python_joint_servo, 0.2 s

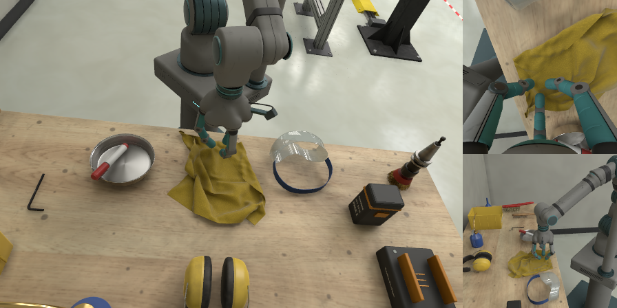R joints -64 -14 28 109 1 57 58, 261 344 48, -1 2 -100, 100 9 -1, 25, tips 0 -23 179, 20 11 178, -19 11 178. Camera 666 662 654, -52 -36 -78, -70 70 15
arm.servo_j([-1.111, -0.248, 0.487, 1.902, 0.021, 0.992, 1.006])
arm.gripper.move(0.025)
arm.move_thumb(0.000, -0.023, 0.179)
arm.move_index(0.020, 0.011, 0.178)
arm.move_middle(-0.019, 0.011, 0.178)

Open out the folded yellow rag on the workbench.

arm.servo_j([-1.115, -0.242, 0.502, 1.912, 0.031, 0.957, 1.056])
arm.gripper.move(0.026)
arm.move_index(0.020, 0.012, 0.179)
arm.move_middle(-0.019, 0.011, 0.179)
